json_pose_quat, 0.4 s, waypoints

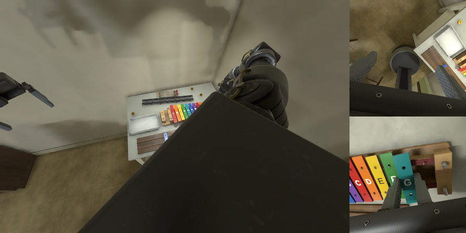R 251 -717 69, 13 18 -98, -56 -80 -22, 24. L 590 102 503, 0 0 -100, 0 -100 0, 110. Base. Head -49 57. Camera 96 -53 817, 36 -41 -84, -75 -66 0
{"right": {"position": [0.251, -0.717, 0.069], "rotation": [0.106, -0.949, 0.297, -0.034], "gripper": 0.024}, "left": {"position": [0.590, 0.102, 0.503], "rotation": [0.000, -1.000, 0.000, 0.000], "gripper": 0.110}, "base": [0.000, 0.000, 0.000], "head": [-0.851, 1.001]}

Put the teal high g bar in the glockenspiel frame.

{"right": {"position": [0.251, -0.716, 0.067], "gripper": 0.000}, "head": [-0.849, 1.001]}
